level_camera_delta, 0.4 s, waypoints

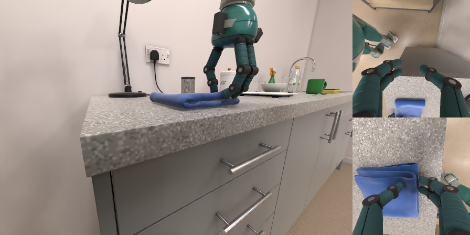R 103 5 297, -6 99 10, 50 11 -86, 30, tips 0 -24 145, 12 23 146, -12 22 146. L -245 -86 159, 0 100 0, -52 0 86, 36, tips 0 27 145, 12 -26 146, -12 -26 147. Camera 950, 0 22 98, 100 0 0

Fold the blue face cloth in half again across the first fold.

R499500503500500500491t500505500i500494500m500494500 L500500500500500500501t500500500i500500500m500500500
